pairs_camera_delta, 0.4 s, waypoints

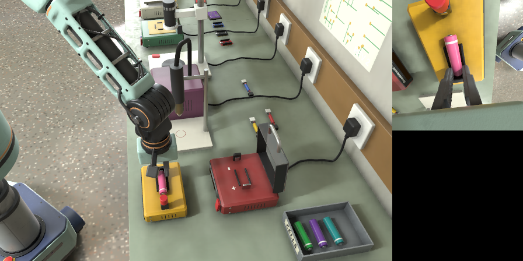R -87 117 809, 2 71 70, -99 13 -10, 16. Camera 691, -1 -71 -70

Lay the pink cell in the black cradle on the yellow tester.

position x=+0 y=+1 z=+1 rotation rx=-0.1 ry=-0.1 rz=+0.1 grip=+12
